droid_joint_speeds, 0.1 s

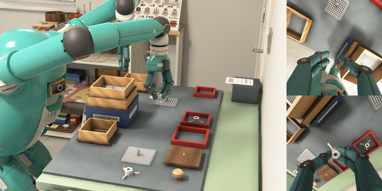R joints 140 46 -95 77 117 -88 7, 557 -52 150, 1 -1 -100, 63 77 0, 10, tips 0 -13 145, 12 14 146, -12 15 146. L joints 139 73 -79 122 -58 92 16, 380 136 177, -1 -1 -100, 44 -90 1, 22, tips 0 20 145, 12 -19 147, -12 -19 146. Torso joints 380. Base. Camera 832 -1354 688, -23 90 -38, 97 25 1

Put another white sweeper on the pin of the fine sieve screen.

[0.30, 0.14, 0.14, 0.61, 0.19, -0.08, 0.93, 1.00, 0.000, 0.000, 0.000, 0.000, 0.000, 0.000, 0.000, 0.000, 0.000, -0.36, 0.64, 0.07, 0.33, -0.25, 0.05, -0.89, 0.82, 0.000, 0.000, 0.000, 0.000, 0.000, 0.000, 0.000, 0.000, 0.000, 0.000, 0.000, 0.000, 0.00]
